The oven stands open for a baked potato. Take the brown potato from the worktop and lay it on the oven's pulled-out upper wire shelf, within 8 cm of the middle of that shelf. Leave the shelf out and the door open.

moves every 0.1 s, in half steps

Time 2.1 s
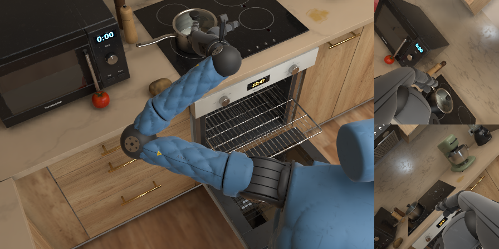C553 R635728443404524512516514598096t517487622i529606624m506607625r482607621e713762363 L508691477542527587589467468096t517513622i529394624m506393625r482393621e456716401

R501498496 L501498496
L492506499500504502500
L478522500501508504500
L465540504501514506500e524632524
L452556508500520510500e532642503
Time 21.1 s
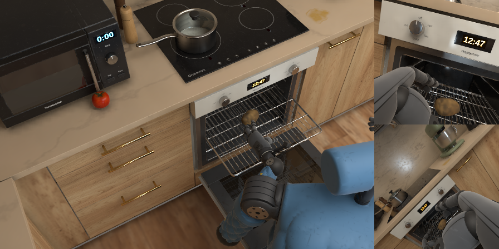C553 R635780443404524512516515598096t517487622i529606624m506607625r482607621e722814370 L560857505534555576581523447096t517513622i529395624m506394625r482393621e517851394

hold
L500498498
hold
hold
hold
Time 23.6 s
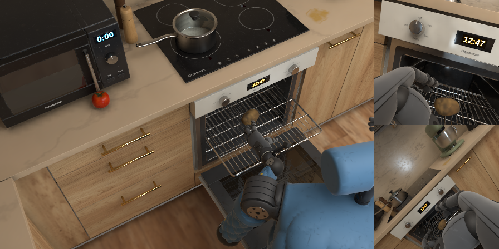C553 R635780443404524512516515598096t517487622i529606624m506607625r482607621e722814370 L560857505534555576581523447096t517513622i529395624m506394625r482393621e517851394

hold
hold
hold
hold
hold
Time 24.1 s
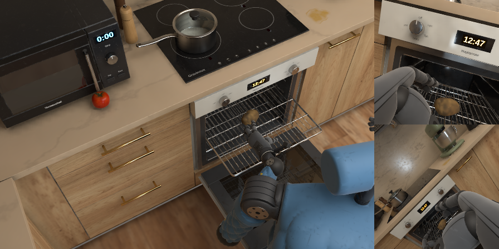C553 R635780443404524512516515598096t517487622i529606624m506607625r482607621e722814370 L560857505534555576581523447096t517513622i529395624m506394625r482393621e517851394

hold
hold
hold
hold
hold
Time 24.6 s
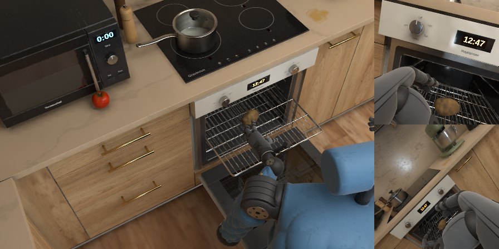C553 R635780443404524512516515598096t517487622i529606624m506607625r482607621e722814370 L560857505534555576581523447096t517513622i529395624m506394625r482393621e517851394

done
